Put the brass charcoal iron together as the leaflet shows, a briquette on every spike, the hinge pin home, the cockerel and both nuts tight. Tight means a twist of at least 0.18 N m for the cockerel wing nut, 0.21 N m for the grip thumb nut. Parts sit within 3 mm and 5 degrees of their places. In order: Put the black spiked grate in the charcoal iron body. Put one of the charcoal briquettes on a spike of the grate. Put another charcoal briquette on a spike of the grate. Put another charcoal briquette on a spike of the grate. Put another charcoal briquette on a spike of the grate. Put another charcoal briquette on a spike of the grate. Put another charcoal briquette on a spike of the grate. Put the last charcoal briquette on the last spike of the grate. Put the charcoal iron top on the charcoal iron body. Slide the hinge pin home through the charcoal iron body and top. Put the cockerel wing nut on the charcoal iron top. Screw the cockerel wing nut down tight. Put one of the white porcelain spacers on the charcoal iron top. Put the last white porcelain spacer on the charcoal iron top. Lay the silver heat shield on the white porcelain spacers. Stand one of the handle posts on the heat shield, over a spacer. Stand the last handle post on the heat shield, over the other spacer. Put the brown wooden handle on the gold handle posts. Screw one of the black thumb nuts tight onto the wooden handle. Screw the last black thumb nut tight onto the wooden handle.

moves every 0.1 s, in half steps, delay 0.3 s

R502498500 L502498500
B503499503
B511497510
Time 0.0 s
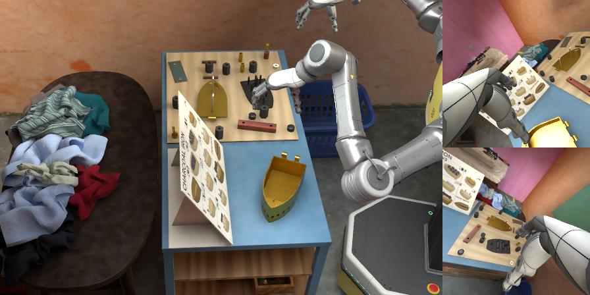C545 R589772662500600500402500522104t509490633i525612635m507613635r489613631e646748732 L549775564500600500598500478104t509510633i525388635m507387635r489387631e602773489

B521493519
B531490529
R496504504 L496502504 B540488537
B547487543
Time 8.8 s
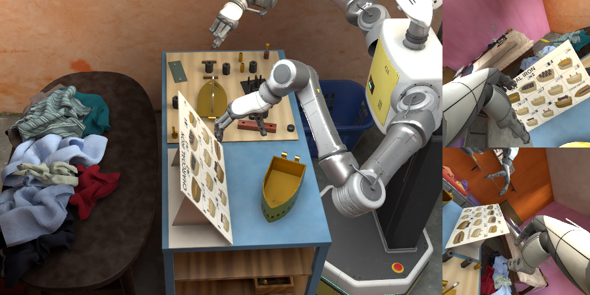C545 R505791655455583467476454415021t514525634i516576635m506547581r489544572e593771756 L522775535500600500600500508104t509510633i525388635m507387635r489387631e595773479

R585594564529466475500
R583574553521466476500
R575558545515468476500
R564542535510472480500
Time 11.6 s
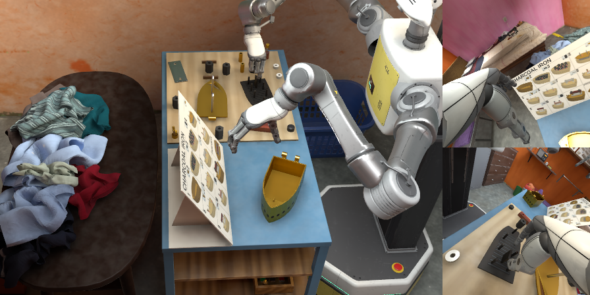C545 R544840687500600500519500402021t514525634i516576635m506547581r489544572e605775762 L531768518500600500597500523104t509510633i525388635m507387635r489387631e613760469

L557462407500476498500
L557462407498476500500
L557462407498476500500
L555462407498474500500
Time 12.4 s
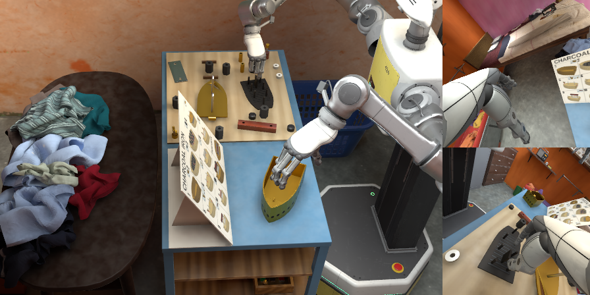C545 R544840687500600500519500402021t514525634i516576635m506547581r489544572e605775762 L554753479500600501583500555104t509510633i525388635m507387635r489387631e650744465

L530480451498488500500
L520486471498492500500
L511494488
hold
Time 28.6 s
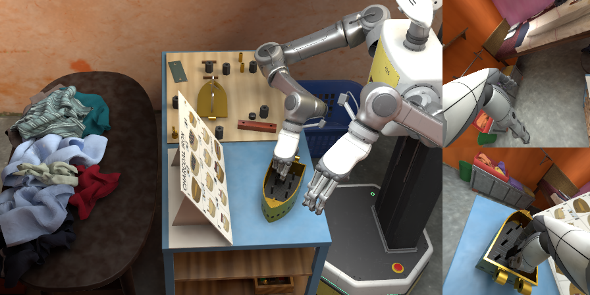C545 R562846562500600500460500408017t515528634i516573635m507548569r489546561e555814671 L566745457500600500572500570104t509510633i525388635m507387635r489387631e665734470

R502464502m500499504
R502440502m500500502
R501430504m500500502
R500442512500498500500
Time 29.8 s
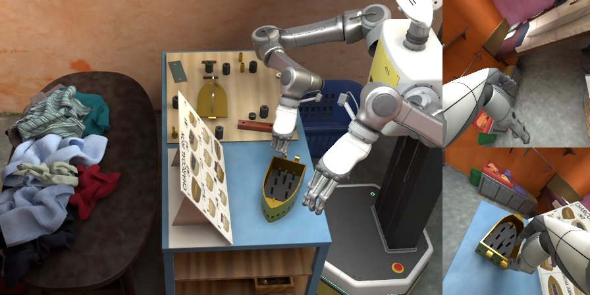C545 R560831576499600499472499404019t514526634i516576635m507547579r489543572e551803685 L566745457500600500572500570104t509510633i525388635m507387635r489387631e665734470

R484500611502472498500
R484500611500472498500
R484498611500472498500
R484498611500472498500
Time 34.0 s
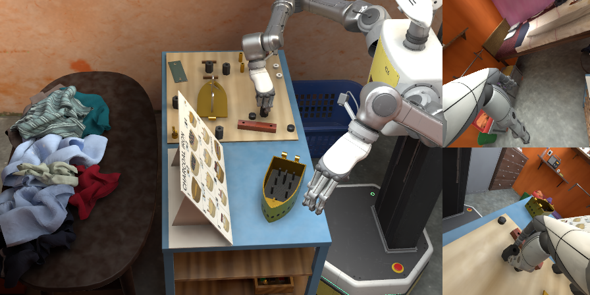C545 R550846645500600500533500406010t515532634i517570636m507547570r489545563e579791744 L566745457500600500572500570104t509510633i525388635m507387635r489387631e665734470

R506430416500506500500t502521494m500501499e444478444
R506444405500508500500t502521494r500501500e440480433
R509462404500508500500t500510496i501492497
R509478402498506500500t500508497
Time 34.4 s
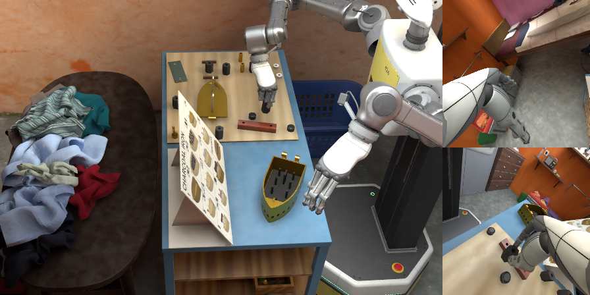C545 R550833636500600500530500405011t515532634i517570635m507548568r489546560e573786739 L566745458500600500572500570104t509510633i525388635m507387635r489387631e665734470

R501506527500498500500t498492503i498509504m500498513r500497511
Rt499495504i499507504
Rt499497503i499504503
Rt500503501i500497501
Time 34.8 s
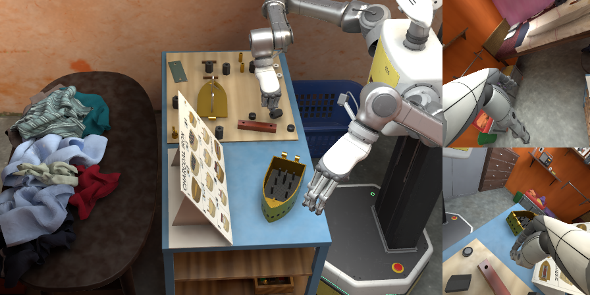C545 R551825615500600501526501403000t518545631i518557632m507549567r489547560e561784723 L566745457500600500572500570104t509510633i525388635m507387635r489387631e665734470

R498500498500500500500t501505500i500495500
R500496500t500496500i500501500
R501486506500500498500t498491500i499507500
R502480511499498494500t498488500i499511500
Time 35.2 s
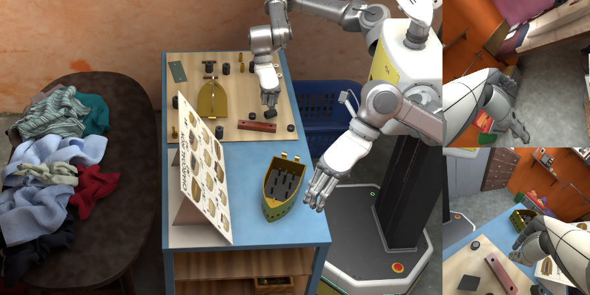C545 R551826624500600501527501404000t517541635i517562636m507547580r489544571e565784730 L567744458500600500572500570104t509510633i525388635m507387635r489387631e665734470

R501484515500496488500t498489500i499511500
R500494518501492482500t498489500i499511500
R499498524501490474500t499490500i500510500
R500500531500490467500
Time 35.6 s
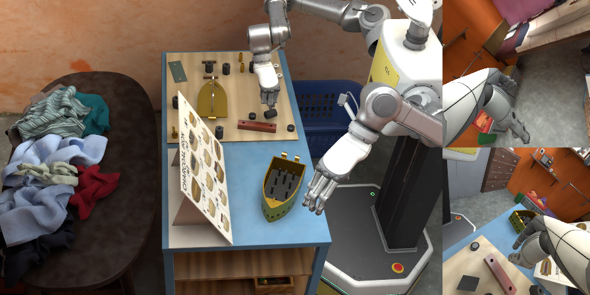C545 R551824624502600501528500404006t516534635i517567636m507547580r489544571e565783730 L566745457500600500572500570104t509510633i525388635m507387635r489387631e665734470

R499500535501488464500
R499500535503488464500
R500502533503488464500
R500506531503486464500
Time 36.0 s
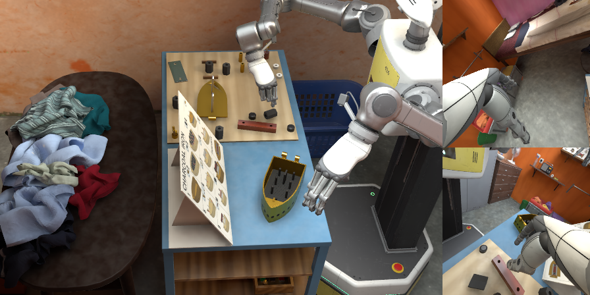C545 R551823629519598502533495406025t514522635i516579636m507547580r489544571e565783730 L566745457500600500572500570104t509510633i525388635m507387635r489387631e665734470

R500516533501486464500
R500532533503488466500e490526478
R502554531502488468500
R501570527503490472500
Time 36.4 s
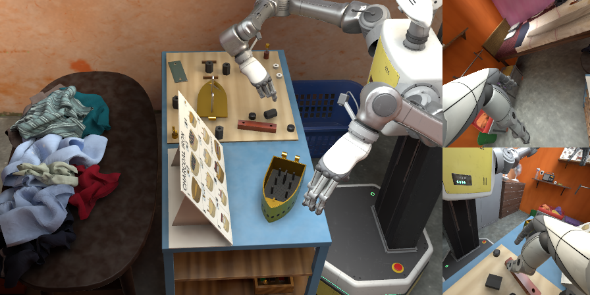C545 R552824635543590506540487409026t514521635i516580636m507547580r489544571e564787727 L566745457500600500572500570104t509510633i525388635m507387635r489387631e665734470

R502576519502492480500
R502568513502494488500
R503550507501498494500
R502528502
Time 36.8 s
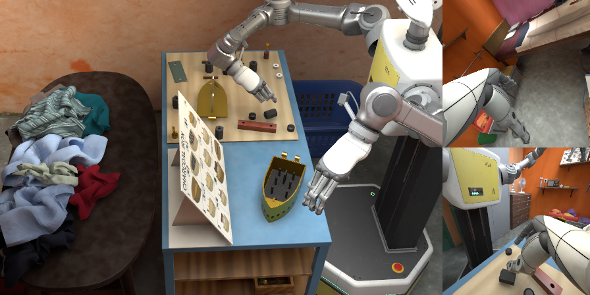C545 R552833642562577511543478412026t514521635i516580636m507547580r489544571e563795723 L566745457500600500572500570104t509510633i525388635m507387635r489387631e665734470

R502512502
hold
hold
R504504501501496504500
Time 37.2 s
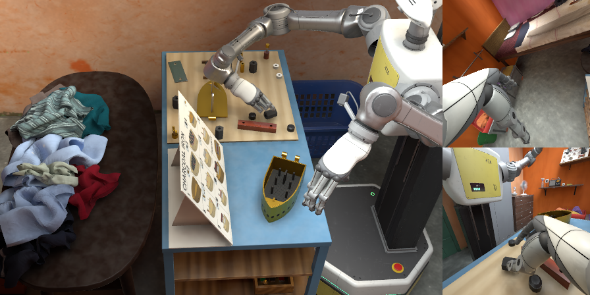C545 R553844643567573512543475413026t514521635i516580636m507547580r489544571e563802720 L566745457500600500572500570104t509510633i525388635m507387635r489387631e665734470

R504512501505494507500
R504530501
R504544501502498502500e498516487
R502542500
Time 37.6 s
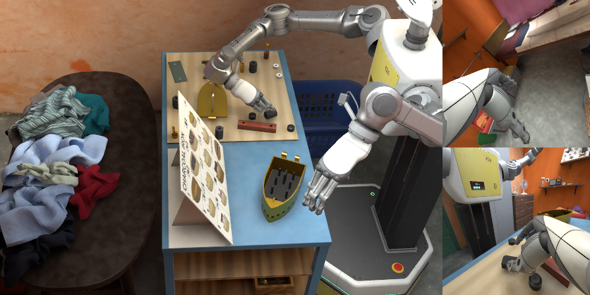C545 R553845643566574513544476413026t514521635i516580636m507547580r489544571e563803720 L566745457500600500572500570104t509510633i525388635m507387635r489387631e665734470

R502530502
R502514502
Rt500499500
hold
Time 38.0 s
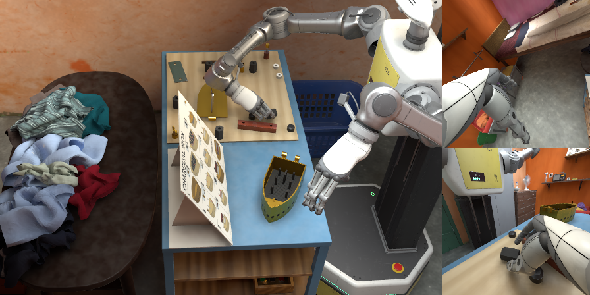C545 R553853643564575516546479414026t514521635i516580636m507547580r489544571e563805718 L566745457500600500572500570104t509510633i525388635m507387635r489387631e665734470

Rt500497500
Rt500501500i500497500
Rt501503501i500494500
Ri500494500
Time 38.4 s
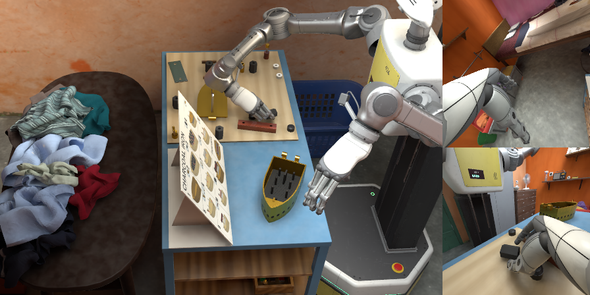C545 R553854643564575517547480414024t514523634i516580636m507547580r489544571e563805718 L567745457500600500572500570104t509510633i525388635m507387635r489387631e665734470

Rt501504500i500494499
Rt501505500i500494500
Rt501505500i500495500
Rt500499500i499500500
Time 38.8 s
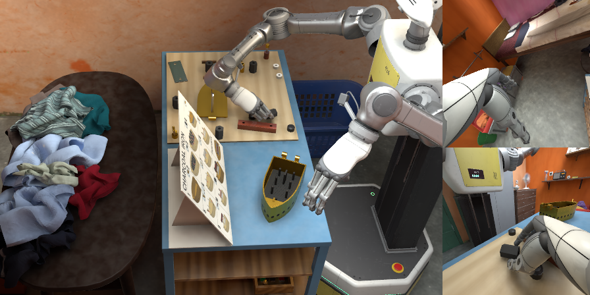C545 R553854643563575517546480414020t514525634i517575636m507547580r489544571e563805718 L566745457500600500572500570104t509510633i525388635m507387635r489387631e665734470

Rt500506499i501493498m500500499r500500499
Rt501513496i502485495m500500497r500500497
R504504501t501519495i503481494m500500496
Rt501518495r500500497
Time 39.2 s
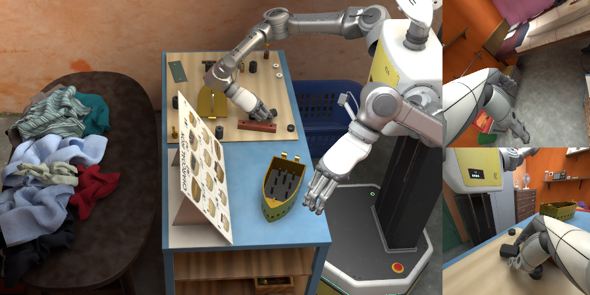C545 R553854643564575517547480414015t515528634i516572636m507547580r489544571e563806718 L566745457500600500572500570104t509510633i525388635m507387635r489387631e665734470

Rt501518495i503481494m500500497r500500497
Rt501518495m500500497r500500497
Rt501518495m500500497r500501497
Rt501518495m500500497r500501497
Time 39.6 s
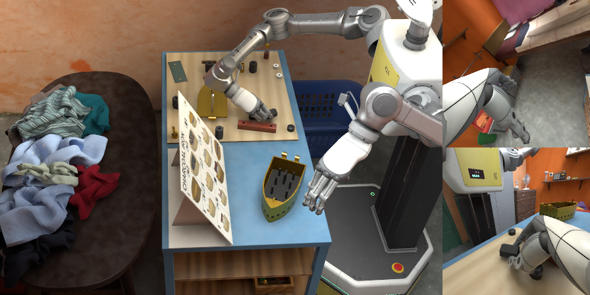C545 R553854643564575517546480414012t515530633i517570635m507547577r489544568e563806718 L566745457500600500572500570104t509510633i525388635m507387635r489387631e665734470

Rt501518495m500500497r500501497
Rt501518495m500500497r500501497
Rt501518495m500500497
Rt501518495m500501498r500501498
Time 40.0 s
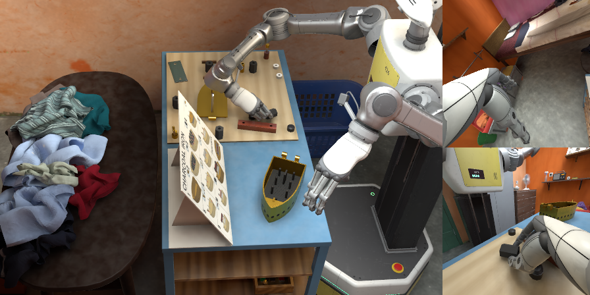C545 R553854643564575516546480414012t515530633i517570635m507547572r489545563e563806718 L566745457500600500572500570104t509510633i525388635m507387635r489387631e665734470

R504494501t501518495m500501498r500501499
R504484501t501518495m500501499
R502466502t501515496i502484495m500501499
R502452502t500509498i500490497
R502452502t500507499i500492498
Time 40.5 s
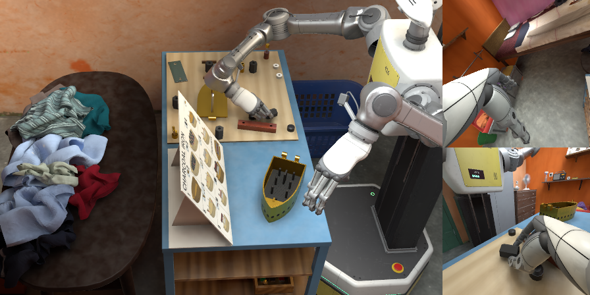C545 R553854643564575516546479414012t515530634i517570635m507548568r489546560e563806718 L566745457500600500572500570104t509510633i525388635m507387635r489387631e665734470

R502458502t500507498
R503454496498500500500t500508498
R502442488493496503500t500508498e490470498
R505426476489492506500t500508498
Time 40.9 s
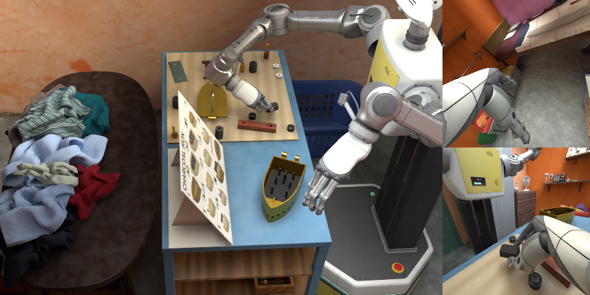C545 R553845643564575516547479414014t515529634i516570635m507549568r489547560e563802719 L566745457500600500572500570104t509510633i525388635m507387635r489387631e665734470

R507416463482488507500t500508498
R510424449476486510500t500508498
R510440439471482513500t500510498i502490497
R511464435469482512500t500512498i502488497
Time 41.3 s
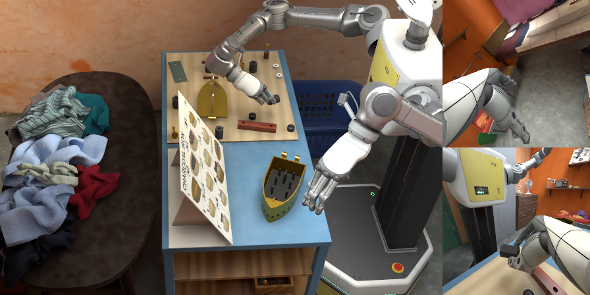C545 R553832639561578514551476417014t515529634i516570635m507549568r489547560e561796719 L566745457500600500572500570104t509510633i525388635m507387635r489387631e665734470

R511482435469482512500t500514497i502486496e481510451
R510494437469480514500t500516496i502484495
R510496437469480514500t501517495i503482494
R511498435467482514500t500518495i503481494
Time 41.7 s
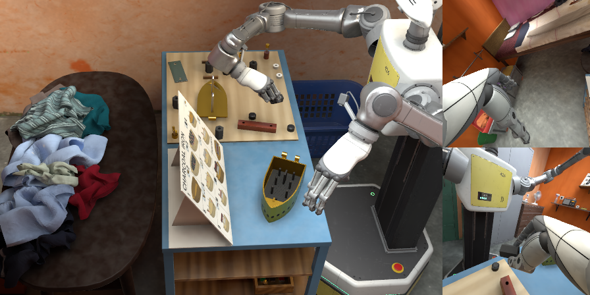C545 R555822625552585505563465430013t515530634i517570635m507549568r489547560e557795712 L566745457500600500572500570104t509510633i525388635m507387635r489387631e665734470

R509498434467482514500t501519495i504480494
R510498437469482514500t501519495i503480494
R510498437469482514500t501519494e490514445
R510500437468482516500t501519494
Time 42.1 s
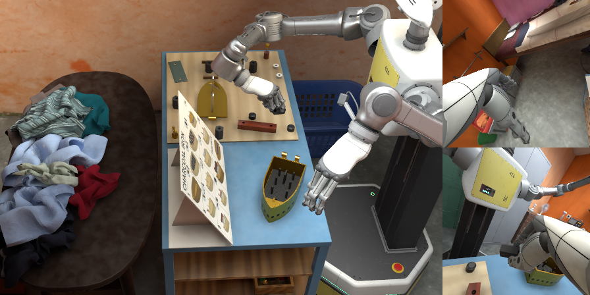C545 R556822611543590491576459449012t515530634i516570635m507549568r489547560e554799701 L566745457500600500572500570104t509510633i525388635m507387635r489387631e665734470

R508500436468480516500t501519494
R510498437469480514500t500516496i503483495
R511498435469482514500t500514496i503485495
R509500434468482516500t499511497i502486496
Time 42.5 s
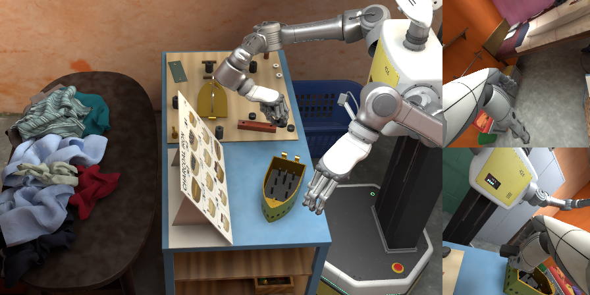C545 R557822596536590476586458470012t515531634i516570635m507549568r489547560e552802690 L566745457500600500572500570104t509510633i525388635m507387635r489387631e665734470

R508500436466482516500t499510498i501489497
R510500437469480514500t500512497i502487496e503506444
R508500436469480514500t500511497i502489497e503502442
R509498434468482516500t500513496i502487496e505504442
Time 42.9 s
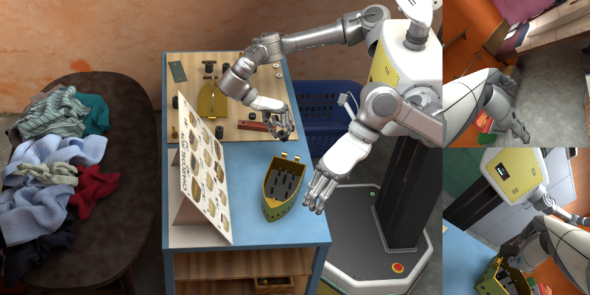C545 R559822582531587461593463492013t515530634i517570635m507549568r489547560e552806678 L566745457500600500572500570104t509510633i525388635m507387635r489387631e665734470

R509500434468482516500t500515496i502485495e504494450
R508500436469482514500t500517496i502483495e499480451
R508502436469482514500t500519495i502482494e502484447
R508510438469482514500t501520494i503481493
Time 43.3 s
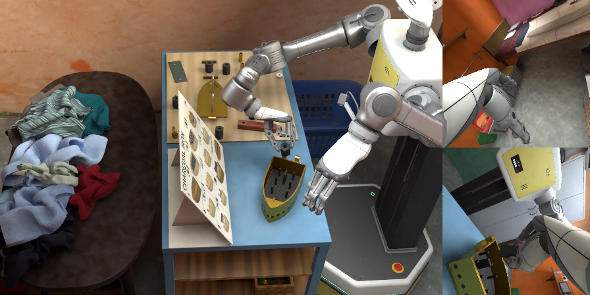C545 R560822567529579446596473513013t515530634i517569635m507549568r489547560e552807666 L566745457500600500572500570104t509510633i525388635m507387635r489387631e665734470

R507520442471484515500t500519494
R507544454477488512500t500519494
R507566467482490509500t500519494
R503562482489494506500t500519494
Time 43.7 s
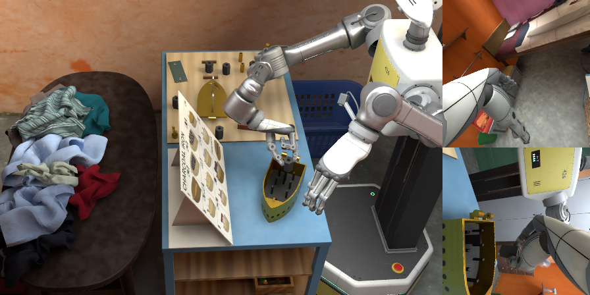C545 R561823553531569434594488531012t515530634i517569635m507549568r489547560e553805655 L566745457500600500572500570104t509510633i525388635m507387635r489387631e665734470

R501546494t500519494
R502522502t500519494
Rt500513497i501487496
Rt499508498i500492498
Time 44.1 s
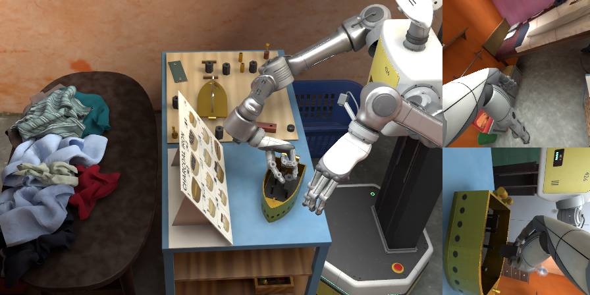C545 R562835546532562429592496538012t515530634i518569635m507549568r489547560e558811648 L566745457500600500572500570104t509510633i525388635m507387635r489387631e665734470

Rt499508498
R502498502500498500500t499508498i501491498
R502500500502490500500t499508498e496476477
R502500500504480501500t499508498e495458462
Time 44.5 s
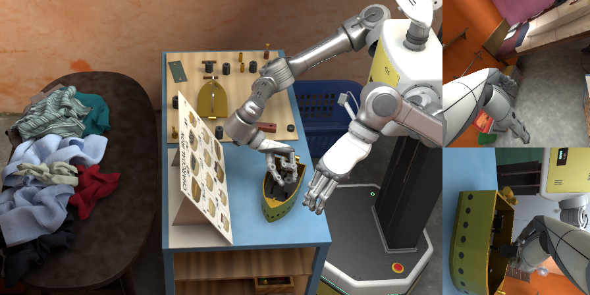C545 R562837546531563429593497537013t515530634i517570635m507549568r489547560e558813648 L566745457500600500572500570104t509510633i525388635m507387635r489387631e665734470

R502506500506482503500t499509498i501490497e495458464
R504512501504490503500t499510498
R502522502t499508498
R502530502t499509498e506506491
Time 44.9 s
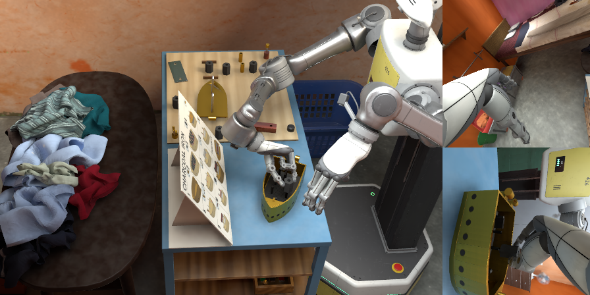C545 R562837546537564433589496546013t515530634i517570635m507549568r489547560e558809644 L566745457500600500572500570104t509510633i525388635m507387635r489387631e665734470

R502534502t499509498i501491498e506508491
R502534502t499509498e508510491
R504524503t499509498
R504514503t499509498
